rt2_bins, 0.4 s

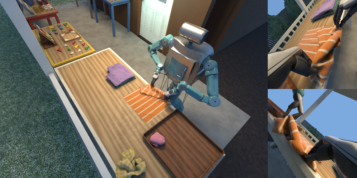R 330 -110 833, 52 20 -83, 77 30 56, 0, tips 14 41 126, 20 55 126, 5 53 127. L 367 133 867, -9 5 -99, -83 55 11, 0, tips 14 -36 126, 17 -49 125, 4 -50 126. Base. Camera 1161 519 1970, -42 -48 -77, -78 63 4

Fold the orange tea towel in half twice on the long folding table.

0 113 136 107 139 102 114 255 128 128 128 128 128 128 128 128 128 152 127 109 120 115 143 255 128 128 128 128 128 128 128 128 128 128 128 128
